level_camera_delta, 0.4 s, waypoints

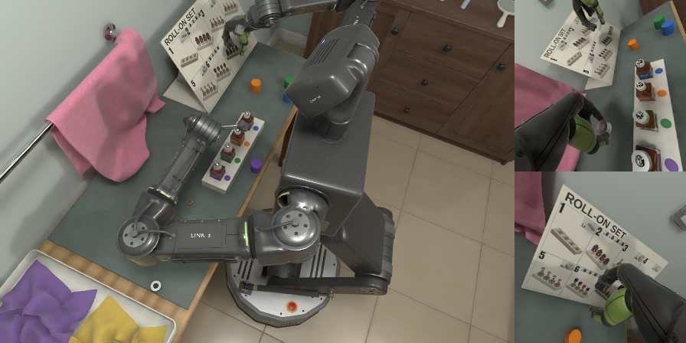R -19 854 953, 0 100 -1, -77 1 64, 33, tips 15 23 124, 23 71 125, 6 71 125, -10 41 66, -21 39 60. L -105 914 620, -8 100 -2, 22 0 -98, 12, tips 15 -27 124, 15 -64 125, 7 -45 63, -10 -42 56, -22 -42 51. Base. Camera 1836, 5 87 49, 100 -6 0

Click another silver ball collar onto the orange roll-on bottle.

R500500500500500500501t500500500i500500500m500500501r500500500l500499500 L560499552500497501488t502483495i502516495m500500500r499500501l500500500 B500500500
